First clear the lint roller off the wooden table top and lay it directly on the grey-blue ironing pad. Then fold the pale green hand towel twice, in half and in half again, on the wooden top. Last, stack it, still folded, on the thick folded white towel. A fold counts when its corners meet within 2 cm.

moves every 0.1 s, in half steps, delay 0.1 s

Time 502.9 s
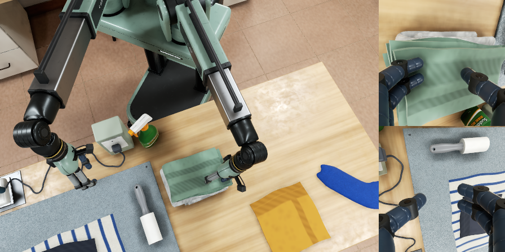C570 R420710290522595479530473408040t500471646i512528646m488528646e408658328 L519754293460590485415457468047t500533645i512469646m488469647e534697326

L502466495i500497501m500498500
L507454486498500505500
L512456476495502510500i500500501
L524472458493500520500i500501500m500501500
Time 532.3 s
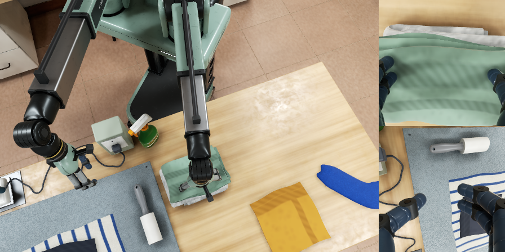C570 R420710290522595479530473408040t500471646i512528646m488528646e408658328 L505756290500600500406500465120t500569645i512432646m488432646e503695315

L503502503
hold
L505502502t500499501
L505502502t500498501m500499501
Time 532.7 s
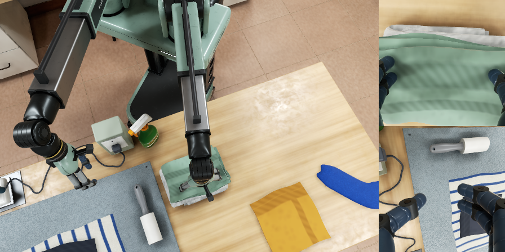C570 R420710290522595479530473408040t500471646i512528646m488528646e408658328 L505757290500600500406500465121t500570645i512432646m488432646e503695316

L506502504
hold
L506502504t500497501
L506502504i500499500
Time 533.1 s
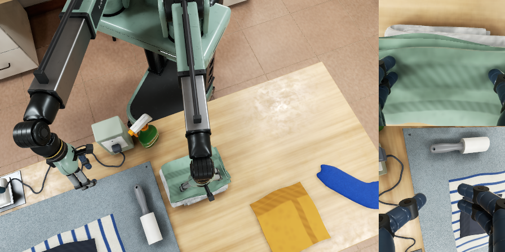C570 R420710290522595479529473408040t500471646i512528646m488528646e408658328 L506757291500600500406500465120t500570645i512433647m488433647e503695316

L508502503m500498499
L508502503t500497501i500498500m500497499
L509502505i500497500
L509502505
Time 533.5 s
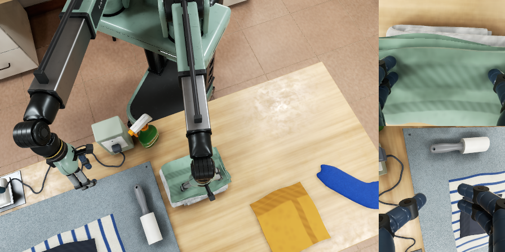C570 R420710290522595479530473408040t500471646i512528646m488528646e408658328 L506757291500600500406500465119t500570645i512434647m488434647e504695316

Lt500497501m500497499
L506502504t500497501i500497499m500497499
L508502503
hold
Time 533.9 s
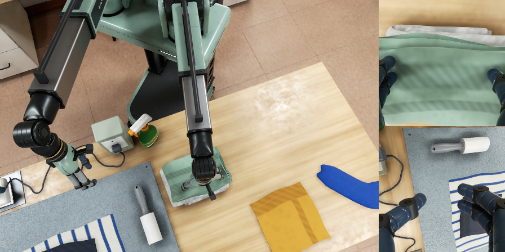C570 R420710290522595479530473408040t500471646i512528646m488528646e408658328 L507757291500600500406500465119t500569646i512433647m488432647e504695317

L508502503
L506502504
L506502504
hold
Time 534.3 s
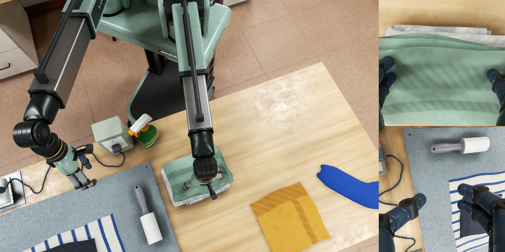C570 R420710290522595479530473408040t500471646i512528646m488528646e408658328 L508757292500600500406500465120t500569646i512432647m488431646e505695317

hold
Lt500498500i500498499
hold
Lt500499500m500499499
L503500501
L503488501
L501472497m500499500
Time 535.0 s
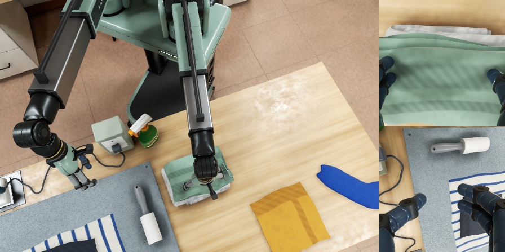C570 R420710290522595479530473408040t500471646i512528646m488528646e408658328 L508757292500600500406500465120t500569645i512432646m488431646e505695317

L499462487
L492460473i500499500m500500501
L481472445t500501500i500501501m500501501
L471486421i500502501m500502501
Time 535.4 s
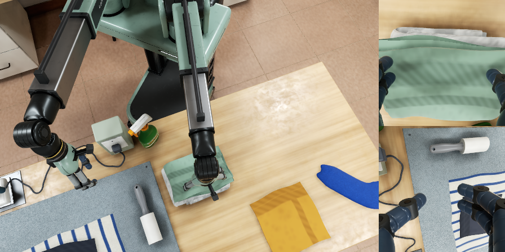C570 R421710290522595479530473408040t500471646i512528646m488528646e408658328 L508752290500600500406500465120t500568646i512430646m488430646e505691315

L466498402
L463504396m500501500
L465514406
L470526424
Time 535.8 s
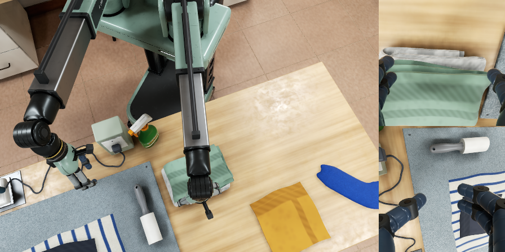C570 R420710290522595479530473408040t500471646i512528646m488528646e408658328 L503751275500600500406500465120t500569646i512432647m488432647e501690300

L476542445
L479550463
L484552476
L489544483
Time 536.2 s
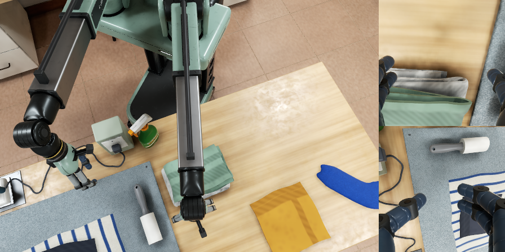C570 R420710290522595479530473408040t500471646i512528646m488528646e408658328 L499757263500600500406500465120t500569646i512432647m488432647e498696289

L494528490
hold
L498502501
hold
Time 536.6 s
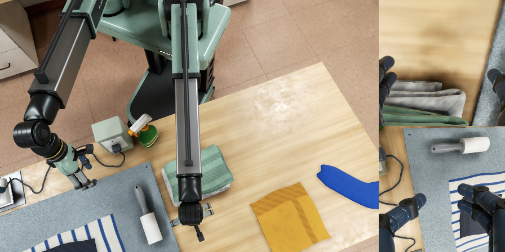C570 R420710290522595479530473408040t500471646i512528646m488528646e408658328 L497763261500600500406500465120t500569646i512432647m488432647e496701286

hold
hold
L501478504502500499500
L503458507501500497500
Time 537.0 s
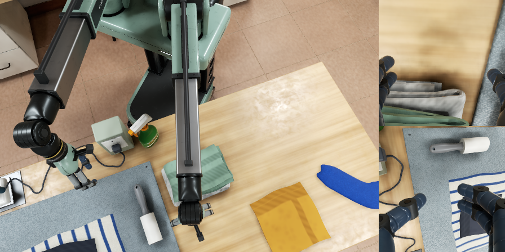C570 R420710290522595479530473408040t500471646i512528646m488528646e408658328 L497764261500600500406500465120t500569646i512432647m488432647e496701287

L505430519502500495500
L505418535503500492500
L507428562505500490500
L506452586506500487500
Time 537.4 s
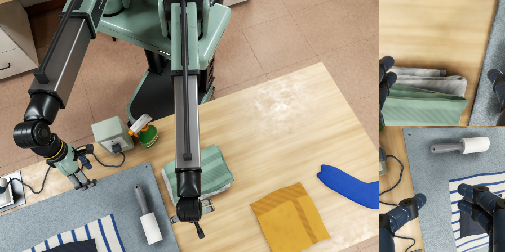C570 R420710290522595479530473408040t500471646i512528646m488528646e408658328 L498753265503600501406503465120t500569646i512432647m488432647e496693288

L507476600505500485500
L507490598506500487500
L505500578505500490500
L503508552
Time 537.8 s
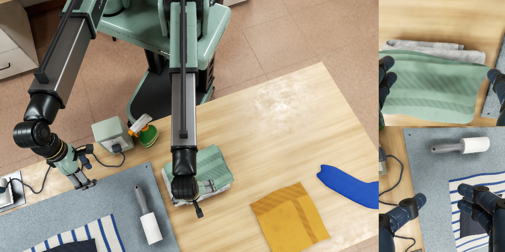C570 R420710290522595479530473408040t500471646i512528646m488528646e408658328 L500748281511599504407511465120t500569646i512432647m488432647e493689302

L501516530502500495500
L500520515
L498522507
L499520503
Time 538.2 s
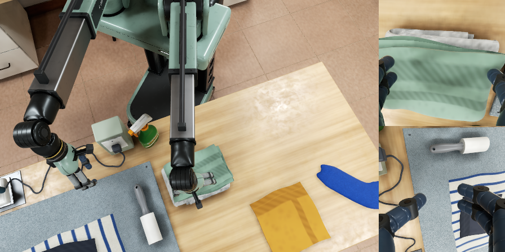C570 R420710290522595479530473408040t500471646i512528646m488528646e408658328 L500751286513599505407514465120t500569646i512432647m488432647e492691308

L500512500
hold
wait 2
L501500502
L502502499501500502500
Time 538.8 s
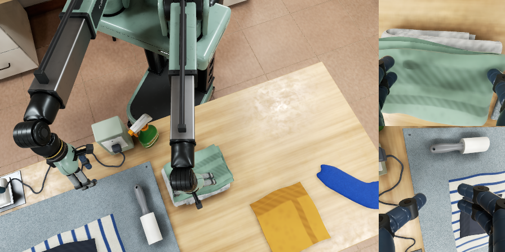C570 R420710290522595479530473408040t500471646i512528646m488528646e408658328 L500754286513599505407514465120t500569646i512432647m488432647e492693308

L504502499
L504500499
L506498498
L506498498
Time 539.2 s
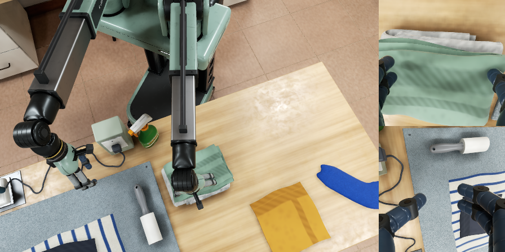C570 R420710290522595479530473408040t500471646i512528646m488528646e408658328 L501754286513599505407514466120t500569646i512432647m488432647e493694308

L505498496
L505498496
hold
hold
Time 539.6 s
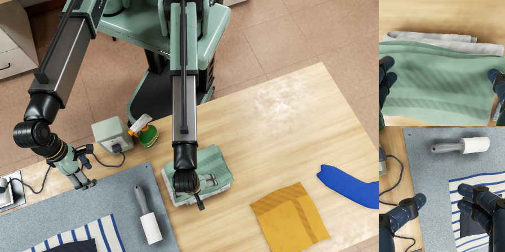C570 R420710290522595479530473408040t500471646i512528646m488528646e408658328 L502754285512599505407514466120t500569645i512432647m488432647e494694307

hold
L500484500
L503472497498500501500
L510468494496500506500
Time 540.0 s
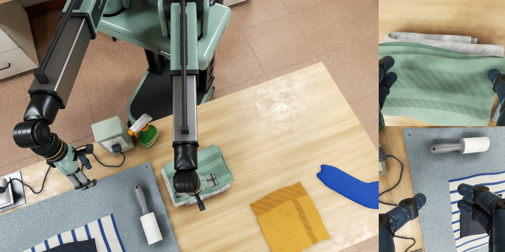C570 R420710290522595479530473408040t500471646i512528646m488528646e408658328 L502753285512599505407514466120t500569646i512432647m488432647e494693307

L520476490494500511500
L532488488492500518500
L540498486490500523500
L542504486489500526500
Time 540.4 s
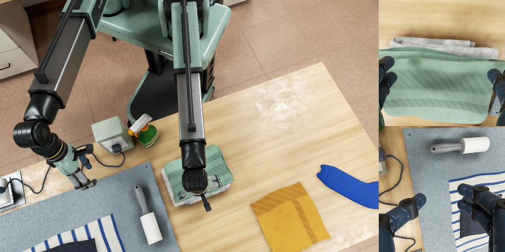C570 R420710290522595479530473408040t500471646i512528646m488528646e408658328 L506750283505600502406506465120t500569646i512432647m488432647e499690307

L539508489491500525500
L529510491492500518500
L517512495495500510500
L507516497498500505500
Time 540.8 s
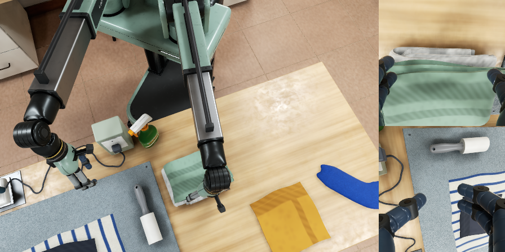C570 R420710290522595479529473408040t500471646i512528646m488528646e408658328 L511752281492600497407491465120t500569646i512432647m488432647e512691308

L503518501
L501518502
L501514502
L503510503
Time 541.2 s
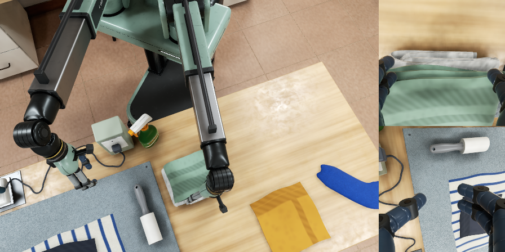C570 R420710290522595479530473408040t500471646i512528646m488528646e408658328 L512755281490599496407489465120t500569646i512432647m488432647e514694308

L505504502
L506500504
L508498503
L509498505
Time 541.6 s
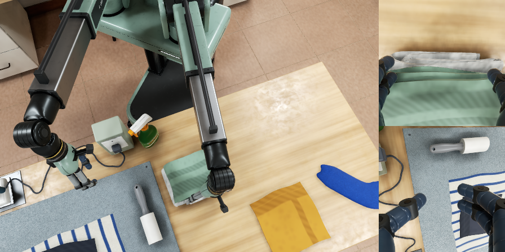C570 R420710290522595479530473408040t500471646i512528646m488528646e408658328 L513756281490599496407490465120t500569646i512432647m488432647e515695308

hold
L503498503
hold
hold
hold
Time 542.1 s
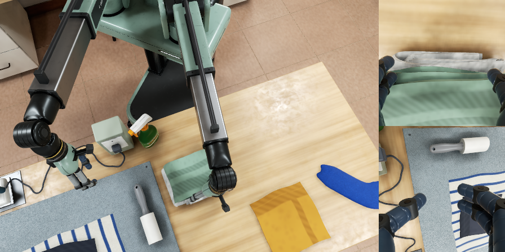C570 R420710290522595479530473408040t500471646i512528646m488528646e408658328 L514756281490599496407490465120t500569646i512432647m488432647e516695309

L501500502
L501502502500498500500
L501504502m500499500
L503502503
L506500504
L508498503
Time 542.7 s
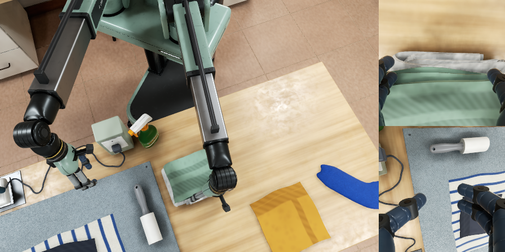C570 R420710290522595479530473408040t500471646i512528646m488528646e408658328 L515757281490599496407490465120t500569646i512432647m488432647e516696309

L508498503
L506498504m500498499
hold
hold
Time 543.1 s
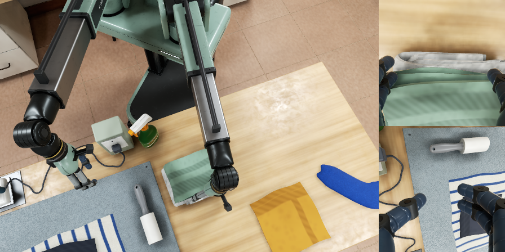C570 R420710290522595479530473408040t500471646i512528646m488528646e408658328 L516757282490599496407490465119t500569646i512432647m488433647e517696309

Lm500497499
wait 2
L500484500t500488500i500511500m500512500
L501468502i500512500
L501456502t500489500i500511500m500513501
